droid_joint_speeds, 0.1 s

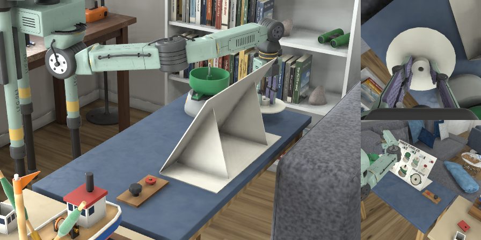R joints -8 99 -90 58 -82 94 -84, 750 399 71, 0 0 -100, -50 -87 0, 34. Torso joints 569. Base. Camera 1509 -1378 862, -48 77 -42, 85 53 1

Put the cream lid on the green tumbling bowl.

[-0.02, 0.11, 0.03, -0.01, 0.04, 0.12, -0.03, 1.00, 0.001, 0.000, 0.000, 0.00]
